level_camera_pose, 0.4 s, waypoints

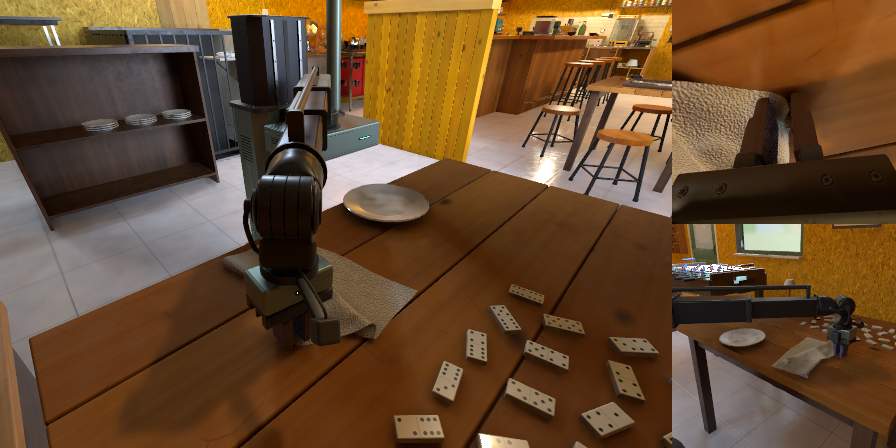R -58 346 309, -4 100 -3, -79 -5 -61, 16. Camera 359, 0 50 86, 100 -1 0
R486586327496600497421495439016

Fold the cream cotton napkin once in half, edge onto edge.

R487584328474594480425467442003
